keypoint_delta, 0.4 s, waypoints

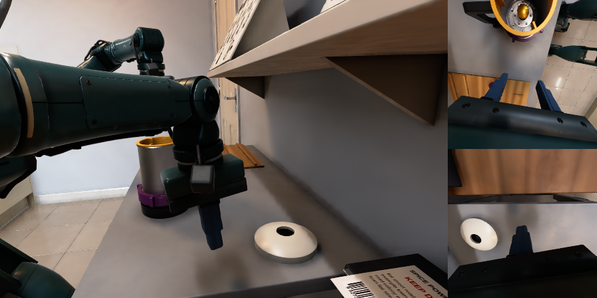R -23 228 344, 10 99 3, -93 11 -35, 0. L -188 93 701, 0 100 -1, -100 0 -6, 60. Base. Camera 286, -1 25 97, 100 4 0

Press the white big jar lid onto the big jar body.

R596512550481503492479499497 L473495591502501486497501517
